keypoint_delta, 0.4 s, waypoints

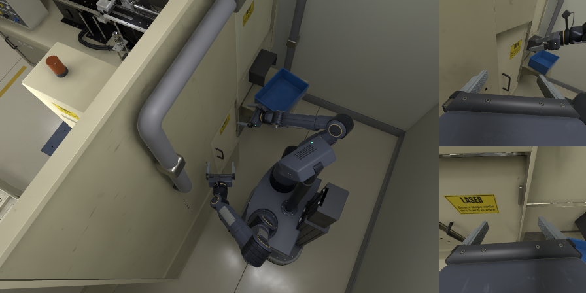R 33 1516 832, -76 50 41, 45 -6 89, 110. L -93 1466 523, 1 32 95, 100 -1 -1, 110. Camera 1919, -6 92 39, 100 7 0

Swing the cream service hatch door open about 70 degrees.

R487498404561543400462554428 L500500500500500501500499501
